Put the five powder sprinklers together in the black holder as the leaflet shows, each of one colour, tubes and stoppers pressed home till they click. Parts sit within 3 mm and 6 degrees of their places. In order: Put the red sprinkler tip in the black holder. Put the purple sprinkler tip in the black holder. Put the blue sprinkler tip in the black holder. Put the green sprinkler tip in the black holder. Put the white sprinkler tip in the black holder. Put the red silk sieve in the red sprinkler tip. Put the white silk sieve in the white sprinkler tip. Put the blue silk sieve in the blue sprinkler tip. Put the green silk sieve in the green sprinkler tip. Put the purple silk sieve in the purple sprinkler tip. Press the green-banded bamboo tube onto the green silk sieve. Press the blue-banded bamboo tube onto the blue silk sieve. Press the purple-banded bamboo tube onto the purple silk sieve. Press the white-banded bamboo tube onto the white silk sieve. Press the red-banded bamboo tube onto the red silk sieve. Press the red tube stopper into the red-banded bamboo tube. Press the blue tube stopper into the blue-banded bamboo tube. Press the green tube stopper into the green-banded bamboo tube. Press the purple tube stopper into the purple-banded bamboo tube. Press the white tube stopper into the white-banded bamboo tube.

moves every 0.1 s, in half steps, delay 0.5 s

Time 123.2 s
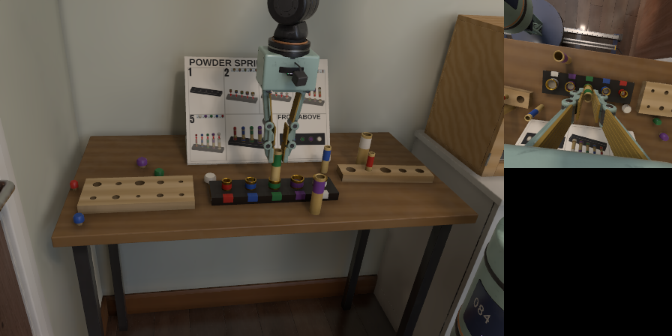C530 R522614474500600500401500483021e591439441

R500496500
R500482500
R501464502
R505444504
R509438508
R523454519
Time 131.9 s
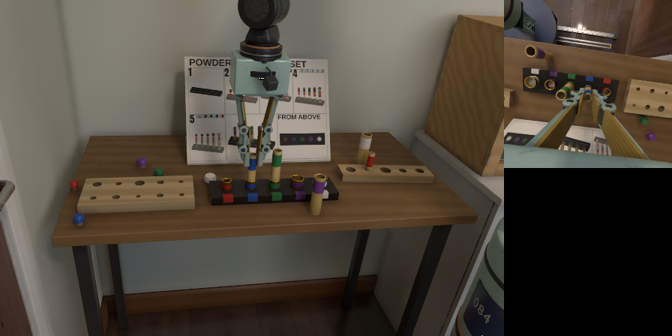C530 R507616472499600501401500483018e581444441

hold
hold
hold
R500500500500500500514
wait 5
R500496500
R500482500
R502464499
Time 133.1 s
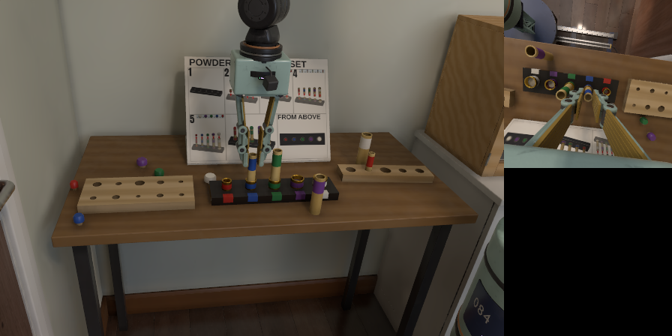C530 R507616472499600501401500483033e581444441

R505444497
R513434495499500498508
R531446489
R549470481
R572496472
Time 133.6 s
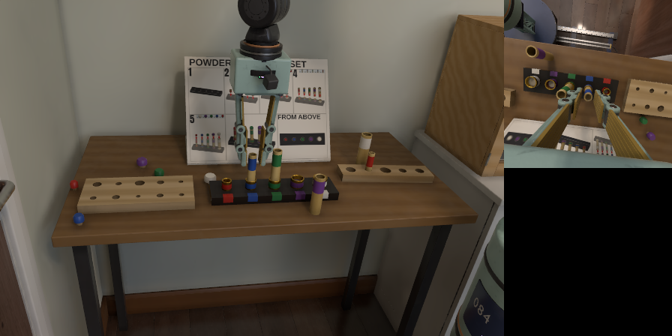C530 R508613472499600501401499483033e583443440

R587512466
R593520465
R593520465
R590520464
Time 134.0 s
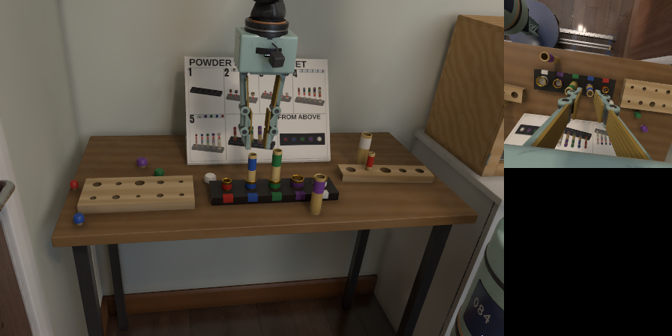C530 R512603470499600501401500483036e593437435

R582520466
R562516476
R542514485
R519512493
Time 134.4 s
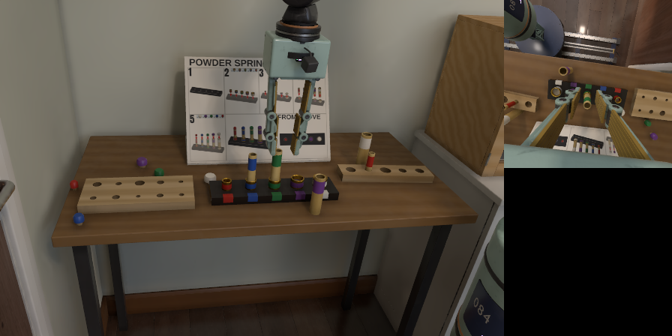C530 R529605463499600501401499483041e604432431

R505512497
hold
hold
hold
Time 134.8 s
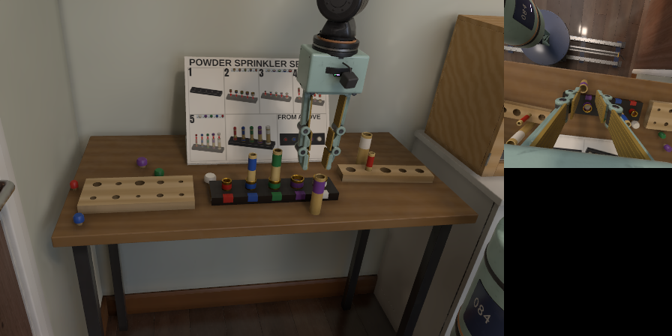C530 R545609457498600501401499483041e610429429

hold
R502514499
R502526499
R500538500
